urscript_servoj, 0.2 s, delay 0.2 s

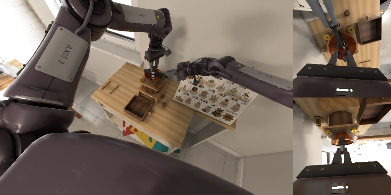R joints 89 26 -106 75 -21 27 75, 623 65 258, 15 81 -57, -98 18 0, 10. L joints 113 8 -139 58 -61 42 -161, 639 163 262, 0 0 -100, -84 54 0, 27. Torso joints 865. Base. Head 20 56. Camera 125 24 713, 52 19 -83, 34 -94 0
servoj([1.5516, 0.4496, -1.8526, 1.3006, -0.3673, 0.4629, 1.3004]) # right
rq_move(232) # right
servoj([1.9717, 0.1480, -2.4297, 1.0186, -1.0580, 0.7311, -2.8135]) # left
rq_move(191) # left
set_torso([0.865])
set_base([0.000, 0.000, 0.0000])
set_head([0.3482, 0.9772])

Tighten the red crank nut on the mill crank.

servoj([1.9021, 0.1617, -2.2891, 0.9291, -1.2258, 0.6436, -2.2761]) # left
rq_move(162) # left
set_base([0.000, 0.000, -0.0001])
set_head([0.3468, 0.9772])
